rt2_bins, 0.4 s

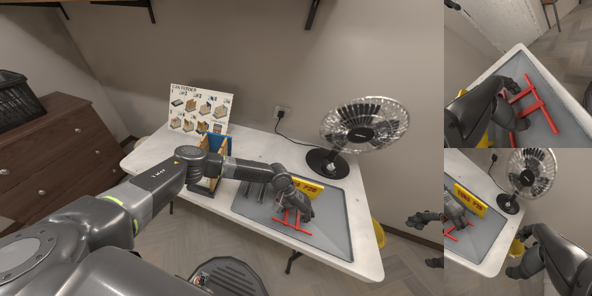R 330 -387 234, 0 0 -100, 100 -7 0, 68, tips 15 5 125, 24 88 125, 7 88 126, -10 40 66, -22 39 60. L 400 -160 20, 0 -3 -100, 7 100 -3, 67, tips 15 -6 124, 24 -88 126, 6 -88 125, -10 -40 66, -21 -39 59. Base. Head 20 43. Camera 88 25 645, 65 25 -71, 34 -94 -2

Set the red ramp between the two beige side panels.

0 128 128 128 128 128 128 74 128 128 128 128 128 128 128 128 128 128 128 128 128 128 128 129 128 129 128 128 128 84 128 123 128 127 133 128 127 132 128 128 128 128 128 128 128 128 128 128 128 128
